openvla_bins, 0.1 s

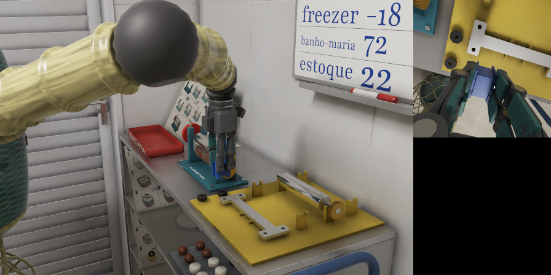R 40 65 1093, 2 95 30, 43 26 -86, 28. Base. Camera 546, -2 -95 -30

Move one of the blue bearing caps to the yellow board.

131 141 115 128 128 128 40 128 128 128
